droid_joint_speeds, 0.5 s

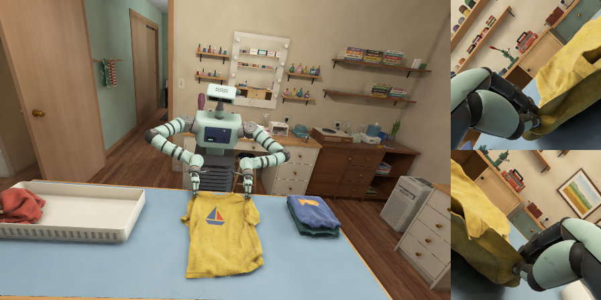R joints 90 55 -88 111 34 -84 126, 630 -112 867, 51 1 -86, 86 2 51, 0, tips 14 39 102, 19 47 105, 7 45 104. L joints 68 57 -62 115 31 -85 109, 623 159 867, 50 1 -86, -86 -2 -50, 0, tips 14 -36 103, 19 -46 106, 5 -42 103. Torso joints 158. Base. Camera 1486 -79 1514, -91 10 -41, 6 99 11

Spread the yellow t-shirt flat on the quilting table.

[-0.14, 0.00, -0.05, 0.20, -0.09, -0.24, 0.20, 1.00, 0.000, 0.000, 0.000, 0.000, 0.000, 0.000, 0.000, 0.000, 0.000, -0.16, 0.02, -0.06, 0.19, -0.14, -0.15, 0.17, 1.00, 0.000, 0.000, 0.000, 0.000, 0.000, 0.000, 0.000, 0.000, 0.000, -0.004, 0.000, 0.000, 0.000]
